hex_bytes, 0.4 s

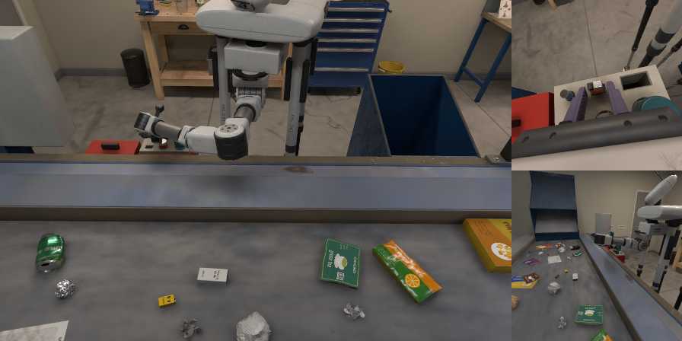R -370 773 1078, 0 72 69, 100 0 0, 35. Base. Camera 1756, 1 67 75, 100 -1 0

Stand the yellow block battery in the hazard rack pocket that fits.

9108216AE7D67BF828AF0800800800
